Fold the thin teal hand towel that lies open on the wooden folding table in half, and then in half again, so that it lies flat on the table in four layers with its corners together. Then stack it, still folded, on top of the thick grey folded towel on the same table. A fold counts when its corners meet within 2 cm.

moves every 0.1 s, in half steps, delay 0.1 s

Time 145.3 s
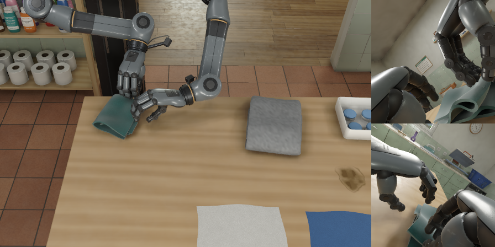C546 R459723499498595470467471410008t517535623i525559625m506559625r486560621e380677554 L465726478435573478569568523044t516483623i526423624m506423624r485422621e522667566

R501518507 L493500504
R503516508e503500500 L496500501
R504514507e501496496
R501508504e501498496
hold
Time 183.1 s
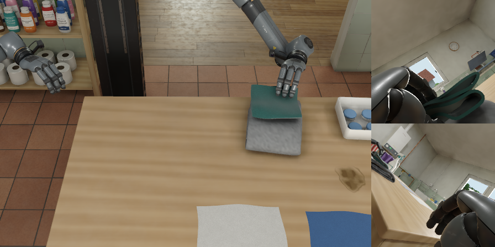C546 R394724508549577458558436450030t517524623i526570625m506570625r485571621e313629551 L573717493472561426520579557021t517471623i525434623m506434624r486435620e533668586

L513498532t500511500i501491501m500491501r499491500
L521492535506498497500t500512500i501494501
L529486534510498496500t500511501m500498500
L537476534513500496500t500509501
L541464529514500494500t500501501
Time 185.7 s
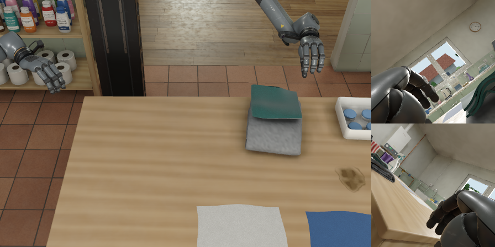C546 R394724508549577458558436450030t517524623i526570625m506570625r485571621e313629551 L596712514494560420505580560041t517482624i526425624m506425624r485425621e539663609

L497516506486490500500
L499508501492494500500
L500502500
hold
hold
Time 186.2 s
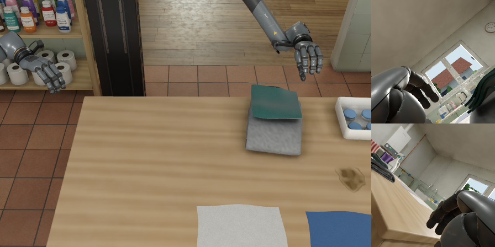C546 R394724508549577458558436450030t517524623i526570625m506570625r485571621e313629551 L596715515500551414500586551041t517482624i526425624m506425624r485425621e535669609

R499496501t500497500i500503500m500503500r500503500 L489484509508500500500t500503500i500497500m500497500r500496500
R497490503 L475466517516502501500
R496484507t500492500i501508500m500508500r499508500 L462450524521504501500t500508500i501492500m500492500r499491500
R494484509t500497501i500502500m500502500r500502500 L456444527525504500500t500503500i500498500m500498500r500498500
R494484506t500494501i501506500m500506500r499506500 L455442526527504498500t500506500i501494500m500494500r500494500
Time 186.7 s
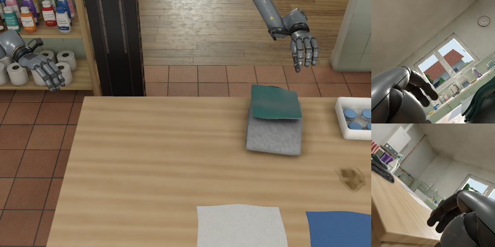C546 R394722509549577458558436450041t517518623i526576625m506576625r485576621e312627552 L590707520499562422501578562051t517487624i527419624m506419624r484419621e538660624

R493484504t500498500i500502500m500502500r500501500 L454442524525504500500t500502500i500498500m500498500r500499500
R494484506t500493500i501507500m500507500r499507500 L454444524525504500500t500507500i501493500m500493500r499493500
R496486504t500499500i500501500m500501500r500501500 L456448524524504498500t500502500i500498500m500498500r500498500
R496488504t500494500i501505500m500505500r499506500e501486499 L463456520520504500500t500506500i501494500m500494500r499494500e502456521
R496490504t500490500i501509500m500509500r499509500e503488494 L472466514514504500500t500510500i501490500m500490500r499490500e499444518
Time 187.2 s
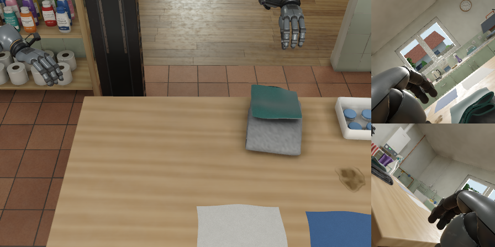C546 R392717510549577458558436450051t516513624i527581625m506581625r484581621e310623555 L578692527498579439503561579062t517492624i527414624m506414624r484413621e540637642

Rt500485500i501515500m500515500r499514500e501492499 L486482509508502500500t500515499i501485500m500485500r499486500
Rt500483500i502517500m500517500r499514500 Lt500516498i501486499m500484500r499487500
Rt501483498i501513499m500517500r498517500 Li501491499
Ri501509498 Lr499494500
hold
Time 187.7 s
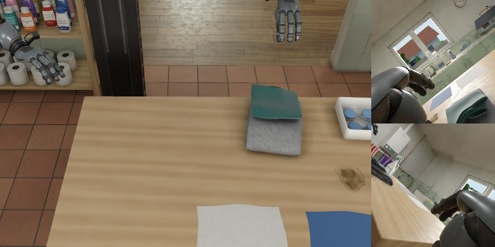C546 R392717510549577458558436450096t517490623i529602625m506604625r482604622e310621554 L576689529498583444504556583096t516512622i529394624m506394625r482396621e540629645

hold
hold
hold
hold
hold
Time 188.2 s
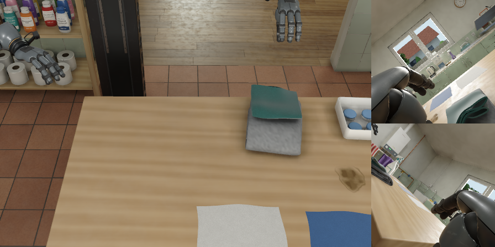C546 R392717510549577458558436450096t517487622i529603625m506607625r482607621e310621554 L576689529498583444504556582096t516513622i529394624m506393624r482393621e540629645

hold
hold
hold
hold
hold
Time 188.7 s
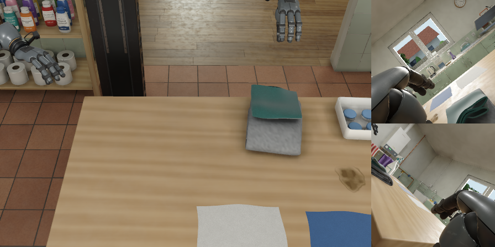C546 R392717510549577458558436450096t517487622i529603625m506607625r482607621e310621554 L576689529498583444504556582096t516513622i529394624m506393624r482393621e540629645

done
